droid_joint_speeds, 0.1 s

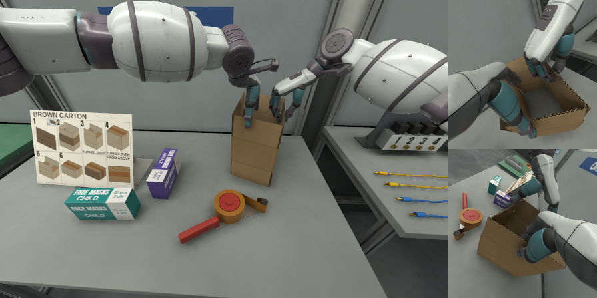R joints 115 46 -70 80 109 -78 -45, 819 -217 263, 0 0 -100, 21 98 0, 0, tips 22 49 153, 31 67 154, 6 66 155. L joints 138 23 -102 93 77 -58 62, 818 -100 276, -4 -10 -99, -96 28 1, 119, tips 22 15 151, 30 -129 154, 6 -130 155. Torso joints 383. Base. Head 0 38. Camera 239 0 566, 79 0 -62, 0 -100 0

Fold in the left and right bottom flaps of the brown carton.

[0.00, 0.00, 0.00, 0.00, 0.00, 0.00, 0.00, 1.00, 0.000, 0.000, 0.000, 0.000, 0.000, 0.000, 0.000, 0.000, 0.000, -0.03, -0.03, 0.00, -0.06, 0.00, 0.02, -0.03, 0.00, -0.001, -0.003, -0.012, 0.000, 0.000, 0.000, 0.000, 0.000, 0.000, 0.000, 0.000, 0.000, 0.00, 0.00, 0.00]
